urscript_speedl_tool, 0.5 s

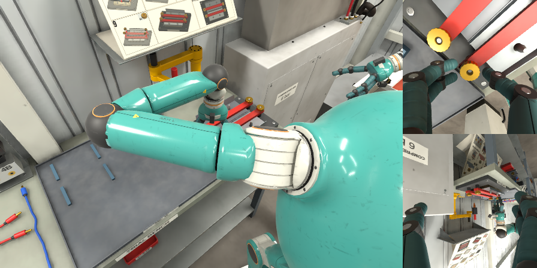R 526 531 728, -83 56 2, -2 0 -100, 126, tips 0 -75 146, 12 74 147, -12 74 147. L 36 608 542, 0 100 0, 99 0 -10, 37, tips 0 27 146, 12 -26 147, -12 -26 147. Base. Camera 683, 0 74 67, 100 0 0

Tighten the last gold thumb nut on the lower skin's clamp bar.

speedl(in_tool([0.000, 0.000, 0.000, 0.00, 0.00, 0.00]), a=5) # right
rq_move(0) # right
set_thumb([0.000, 0.000, 0.000]) # right
set_index([0.000, 0.000, 0.000]) # right
set_middle([0.000, 0.000, 0.000]) # right
speedl(in_tool([-0.002, 0.000, -0.003, 0.00, -0.01, -1.88]), a=5) # left
rq_move(180) # left
set_thumb([0.000, 0.000, 0.000]) # left
set_index([0.000, 0.000, 0.000]) # left
set_middle([0.000, 0.000, 0.000]) # left
set_base([0.000, 0.000, 0.000])
